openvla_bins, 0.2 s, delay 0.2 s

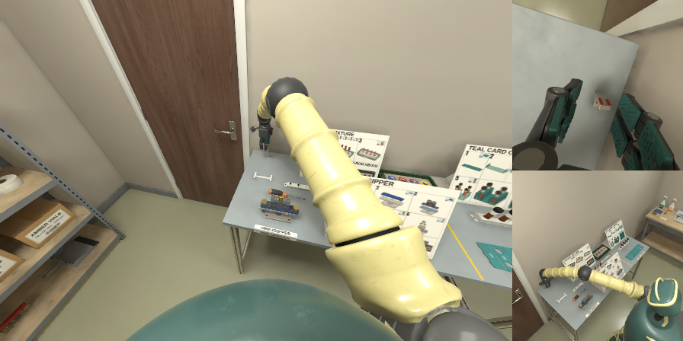R 56 -172 1118, 4 63 78, 26 -76 60, 49. Camera 750, 0 -73 -68

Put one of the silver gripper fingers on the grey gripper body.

129 136 140 129 125 125 84
